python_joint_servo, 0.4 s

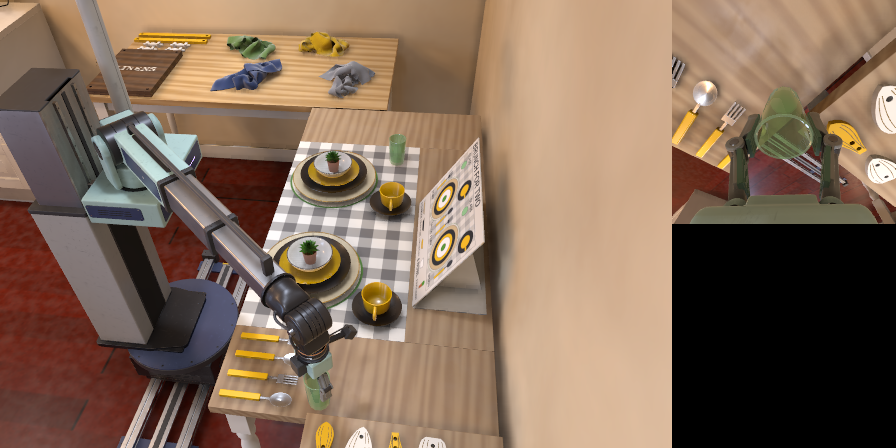R joints 43 90 194 194 0 -90 -87, 672 -575 86, 0 0 -100, 70 -72 0, 56. Torso joints 599. Camera 855 -1214 1181, -13 72 -68, 99 14 -4
arm.servo_j([0.748, 1.576, 0.194, 0.194, 0.005, -1.577, -1.520])
arm.gripper.move(0.056)
torso.move(0.599)

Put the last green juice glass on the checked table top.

arm.servo_j([0.748, 1.609, 0.194, 0.194, 0.006, -1.610, -1.520])
arm.gripper.move(0.046)
